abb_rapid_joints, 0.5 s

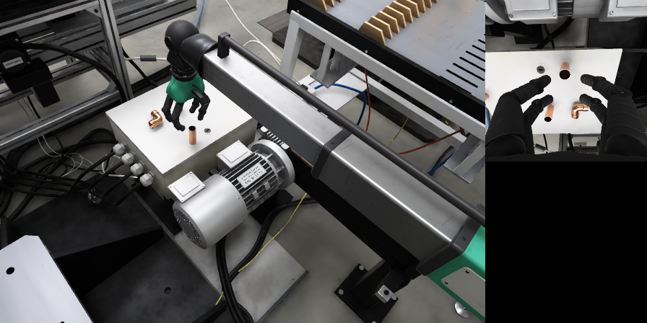R joints -1 193 282 0 -90 -89, 1005 14 90, 0 0 -100, 0 100 0, 45, tips 18 -31 146, 18 30 147, -18 30 147, -18 -30 147. Torso joints 426. Camera 473 386 759, 39 -46 -80, -68 -73 9
MoveAbsJ [-0.8,193.3,281.7,0.0,-89.9,-89.1], vmax, fine, tool0;
g_MoveTo 45.1;
Set_thumb [18.4,-30.6,146.5];
Set_index [18.4,30.4,146.8];
Set_middle [-18.4,30.4,146.8];
Set_ring [-18.4,-30.5,146.8];
Set_torso [425.8];

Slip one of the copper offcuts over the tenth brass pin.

g_MoveTo 45.5;
Set_thumb [18.4,-30.9,146.5];
Set_torso [390.1];
